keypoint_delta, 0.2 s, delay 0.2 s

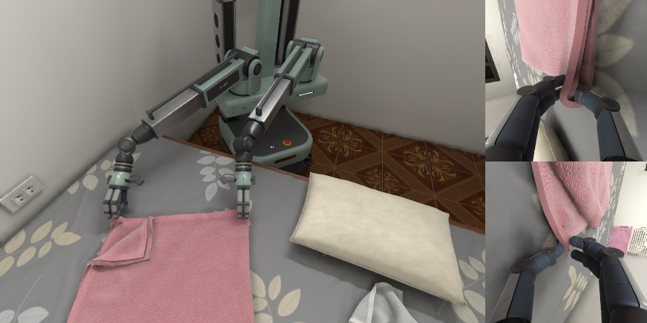R -430 737 441, -6 54 -84, -4 -84 -54, 8, tips 0 -11 145, 12 13 146, -12 14 146. L 11 737 446, 0 60 -80, 0 80 60, 0, tips 0 11 146, 12 -6 147, -12 -7 147. Camera 775, 1 73 69, 100 -1 0

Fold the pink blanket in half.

R500497497500523515498475484t500483501i500514501m500512501 L500500500501500500501500500t500469482i500523488m500524487
